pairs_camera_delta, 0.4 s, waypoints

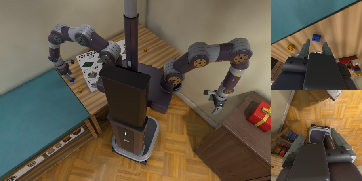R 513 102 1152, 0 55 84, -4 83 -55, 94. L -529 -117 1386, 16 53 83, -8 -83 55, 45. Base. Camera 1148, 0 -55 -83

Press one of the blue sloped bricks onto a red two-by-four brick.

R: position x=+0 y=+0 z=+0 | L: position x=+3 y=+4 z=+4 rotation rx=+0.2 ry=+1.4 rz=+1.1 | base forward=+0 left=+0 turn_left=+0.0
